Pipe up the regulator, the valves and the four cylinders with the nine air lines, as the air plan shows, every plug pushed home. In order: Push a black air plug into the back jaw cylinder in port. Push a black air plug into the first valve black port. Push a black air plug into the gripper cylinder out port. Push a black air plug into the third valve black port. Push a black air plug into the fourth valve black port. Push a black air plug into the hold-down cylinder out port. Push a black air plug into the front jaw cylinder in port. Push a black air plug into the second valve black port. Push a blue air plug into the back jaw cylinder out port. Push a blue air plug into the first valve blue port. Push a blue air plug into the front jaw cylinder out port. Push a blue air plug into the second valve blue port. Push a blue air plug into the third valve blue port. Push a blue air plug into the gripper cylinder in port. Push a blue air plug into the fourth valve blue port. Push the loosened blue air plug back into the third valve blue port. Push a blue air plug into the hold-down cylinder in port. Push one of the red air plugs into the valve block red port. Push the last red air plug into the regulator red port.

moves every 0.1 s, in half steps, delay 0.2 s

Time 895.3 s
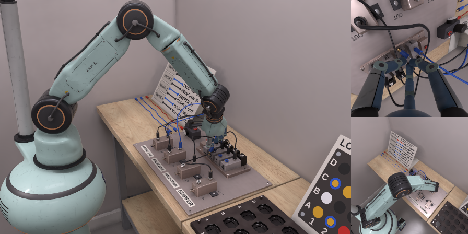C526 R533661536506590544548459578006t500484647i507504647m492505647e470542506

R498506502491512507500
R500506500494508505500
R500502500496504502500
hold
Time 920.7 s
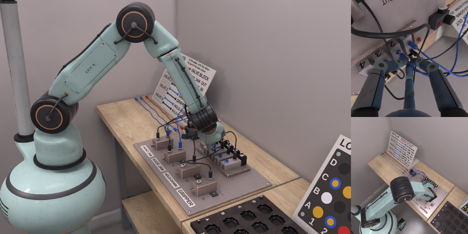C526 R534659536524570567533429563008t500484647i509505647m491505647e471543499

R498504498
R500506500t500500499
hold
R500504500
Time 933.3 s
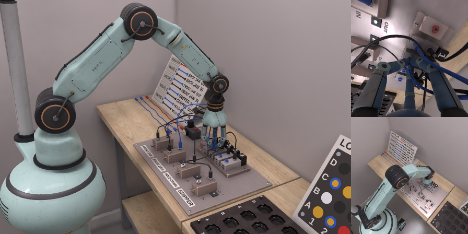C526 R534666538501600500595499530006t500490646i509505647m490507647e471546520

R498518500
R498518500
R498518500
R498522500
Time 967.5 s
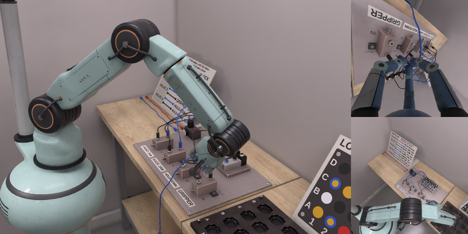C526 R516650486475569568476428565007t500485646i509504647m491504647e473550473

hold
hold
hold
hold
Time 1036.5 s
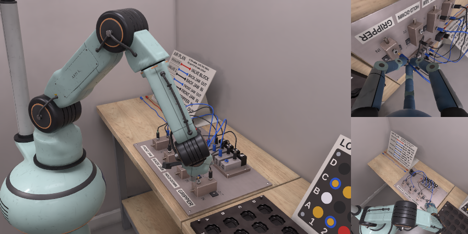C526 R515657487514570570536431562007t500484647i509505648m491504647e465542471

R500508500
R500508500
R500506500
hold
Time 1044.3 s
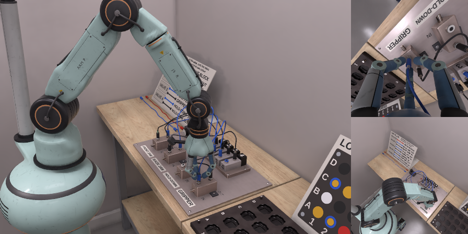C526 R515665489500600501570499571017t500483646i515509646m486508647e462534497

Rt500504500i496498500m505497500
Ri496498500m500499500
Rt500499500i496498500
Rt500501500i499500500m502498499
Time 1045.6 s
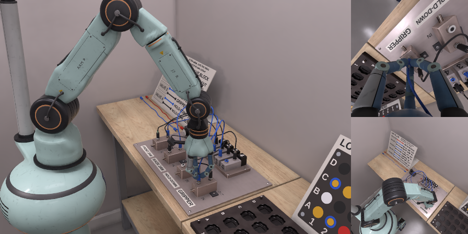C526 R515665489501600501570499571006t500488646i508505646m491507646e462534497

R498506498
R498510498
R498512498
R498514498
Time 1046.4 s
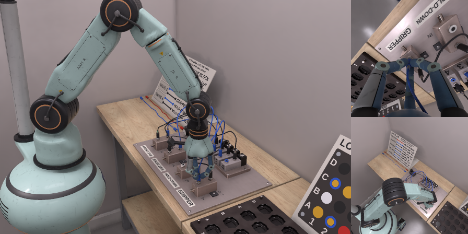C526 R515666488501600501570499571005t500489646i508505645m491507646e462535496

R498524498
R498522498
R498522498
hold
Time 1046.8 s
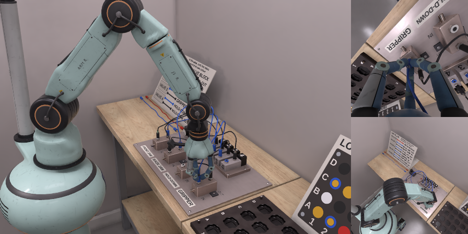C526 R515667489501600501570499571005t500489645i508505645m491507646e463535496

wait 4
R498518498
R498514498
R498510498
R498504498
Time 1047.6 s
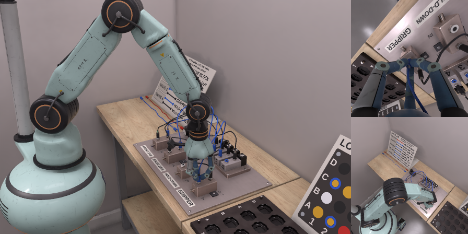C526 R515667489501600500570499571005t500489645i508505645m491508646e463535496

R498502496
R498498496
R498494496
R498490496
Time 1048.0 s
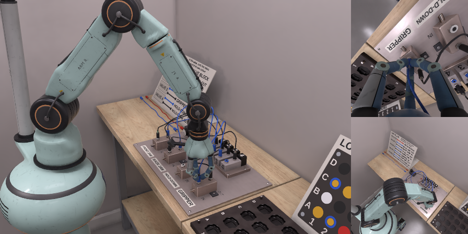C526 R515667489501600501570499571006t500489646i508505645m491508646e463535496

hold
hold
Rt500523485i472483476m530480474
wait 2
Rt500512493i485491490m516489489
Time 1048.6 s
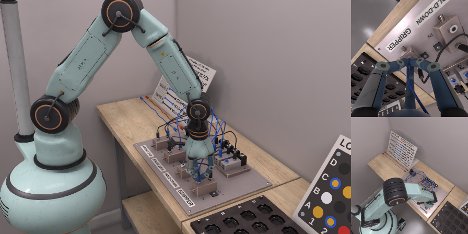C526 R515667488500600501570499571006t500488646i508505646m491508647e462535496

Rt500500501i499500500m500499500
Rt500498500i502501500m498501500
Rt500496500i503502500m497502500
R500496498t500492499i507503499m493503499
Rt500493500i508503499m492502499
Ri507503500m494501499
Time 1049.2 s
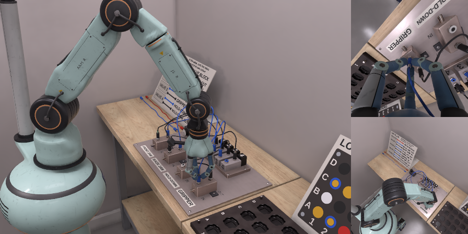C526 R515665488500600501570499571015t500484646i512508646m487510647e462534496

R500500500i503501501m497500500
Rm500499500
hold
R500488500
R500470500
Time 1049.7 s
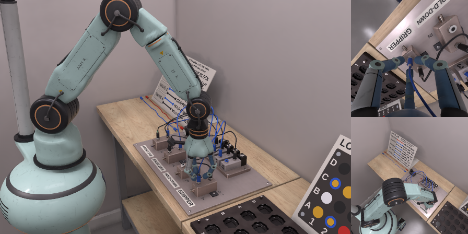C526 R515665488500600501570499571025t500479646i518510647m482511646e462534496

R500456500
R498450500
R498450500
R496454500
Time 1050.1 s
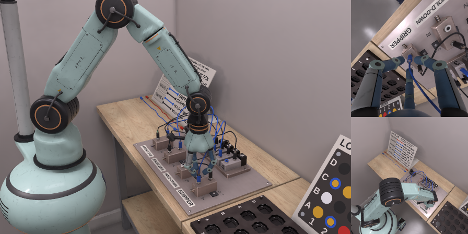C526 R515657488501600501570499571025t500479646i518510647m482511646e456530497

R496454498
R493454495
R493454493
R491454491
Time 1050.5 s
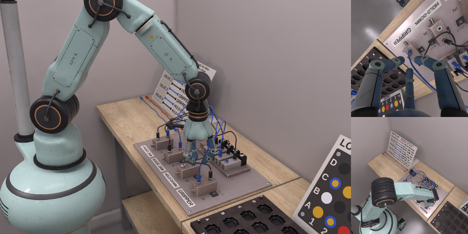C526 R514648488501600501570499571025t500479646i518510647m482511646e449526497

R489454489
R487456489
R489466491
hold
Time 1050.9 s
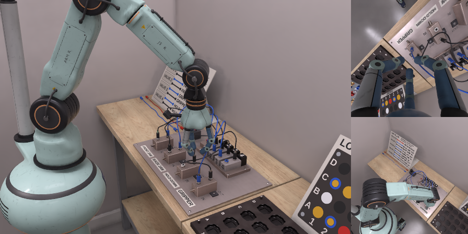C526 R512638486501600501570499571025t500479646i518510647m482510646e442522497

R500496498
hold
R500500500
R495494509500498500500t500501500i497498499m502498499
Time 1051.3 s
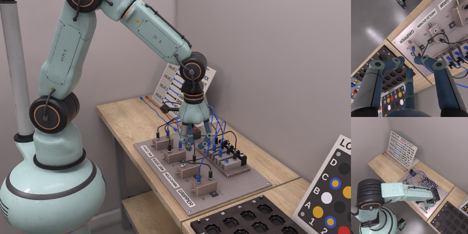C526 R511634485500600501570499571025t500479646i518510647m482510646e441522497

R487478524500494500500t500505498i492496496m507496497
R478462539500488500500t500501500i497498499m502499499
R470450554500482500500t500504498i494497497m506497497
R465450568500478502500t500499501i501501501m499501501
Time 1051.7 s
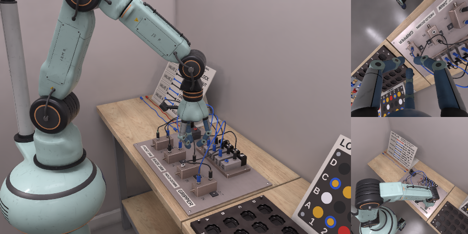C526 R508630490501600500567499575016t500482645i513507644m486508645e436520499

R465462578502476502500t500503499i497498499m503498499
R467478584502476500500t500504499i495497498m505497498
R468488588502474500500t500498501i504502502m497502502
R470494588502474502500
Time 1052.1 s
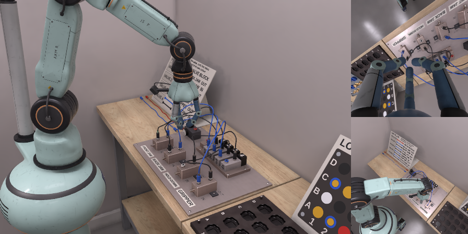C526 R501622506501600501553499585011t500484645i511506644m488507644e424517503

R472496592502472502500t500496502i507504503
R474496593502472500500
R476496593502474500500
R478496593504476502500m499500500
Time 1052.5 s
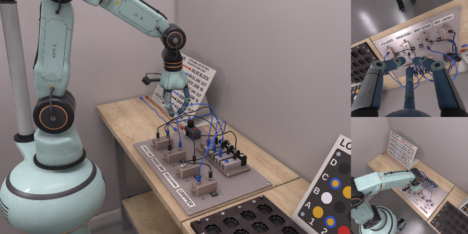C526 R495620523500600501537499593020t500481646i515509646m485509646e420516505

R480498593504474502500
R482500595502474502500
R485500596502474500500
R487504596502474500500
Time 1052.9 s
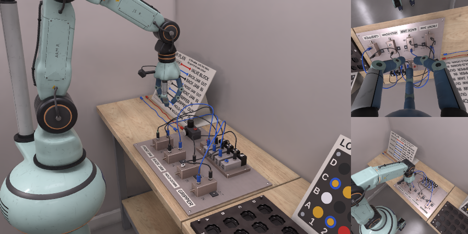C526 R490620545500600501516499599022t500481647i516509646m484509646e422517509

R490506594502476502500
R492510593502478502500
R494512591504480500500
R492516593504478500500
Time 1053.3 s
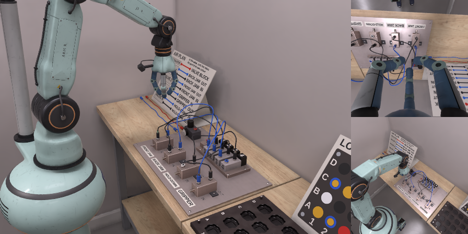C526 R488620563499600501500499600022t500481647i516509646m484509646e427519516

R494518591502478500500
R498522593502478500500
R504524592502476500500
R512532585502476500500
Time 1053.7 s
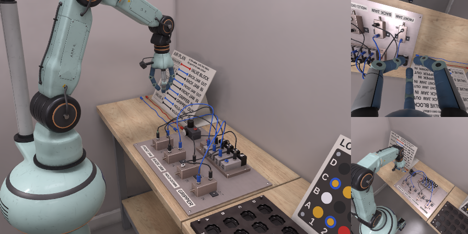C526 R486624586499600502482498598022t500481647i516509646m484509646e433524527

R518540574504476500500
R525554564504480500500
R530566551502486500500
R531578541502490500500
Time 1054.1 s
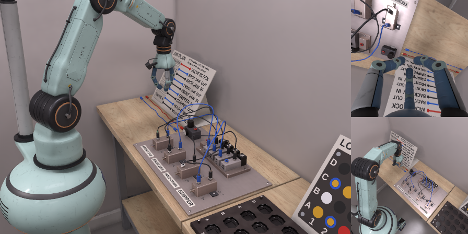C526 R489631601499600503466497594022t500481647i516509646m484509646e441533540

R528584533502492500500
R521588524502494500500
R512592515502496500500
R507596507502496498500
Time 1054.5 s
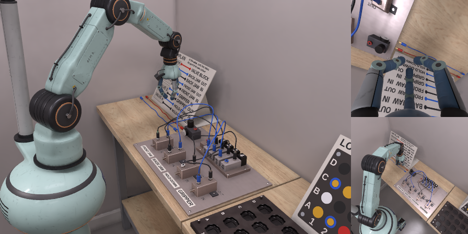C526 R495651610498600503459496591022t500481647i516509646m484509646e449544550

R502594502
R500586498
R500564498500500500500
R500538498
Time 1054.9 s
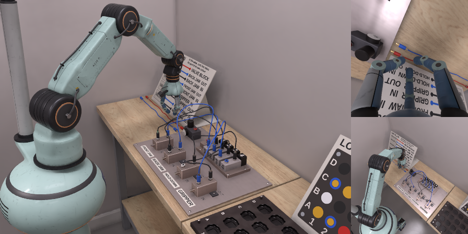C526 R496669611498600503457496590022t500481647i516509646m484509646e454554557

hold
hold
hold
R500500500
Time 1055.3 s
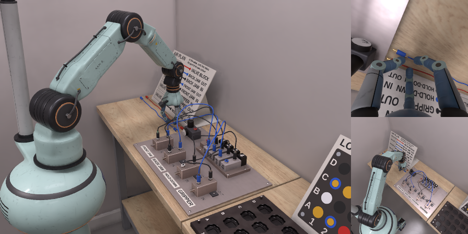C526 R496676611498600503457496590022t500481647i516509646m484509646e455557558

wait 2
Rt500487500i497498500m503498500
hold
Rt500486500
Rt500485500
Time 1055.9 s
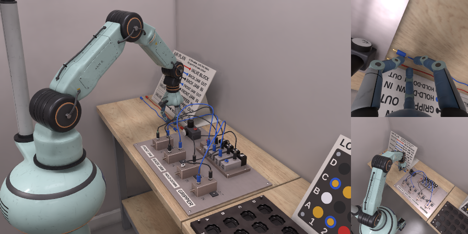C526 R496676611498600503457496590025t500472647i515508647m485508646e455557558

hold
hold
hold
hold
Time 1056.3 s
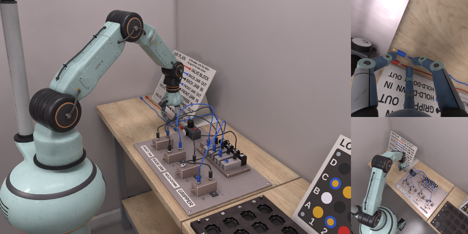C526 R496676611498600503457496590032t500458647i513508646m486508646e455557558

hold
R500504500
R500510500
R500514500
R502516500
R502514498
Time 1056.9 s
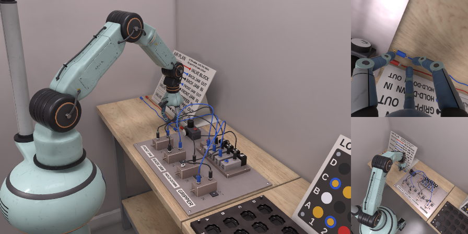C526 R496678611498600503457496590033t500457647i513508646m486508646e455558558

R502510498502500500500
hold
hold
hold
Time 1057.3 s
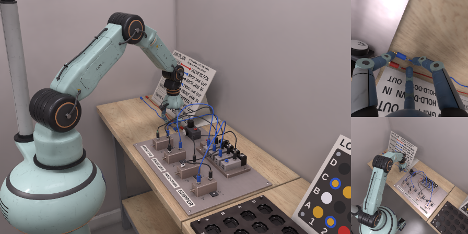C526 R496680611498600504457496590033t500457647i513507646m486508646e456559559

hold
hold
R498502500498500500500
R498506498
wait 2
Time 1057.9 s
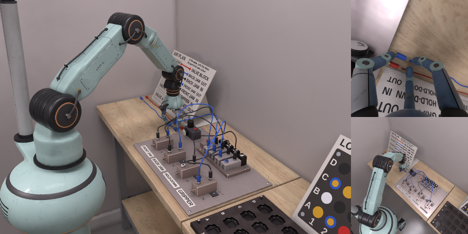C526 R496680611498600503457496590033t500457647i513507646m486508646e456559559

R500504500
R500508500
R500508500
R500508500
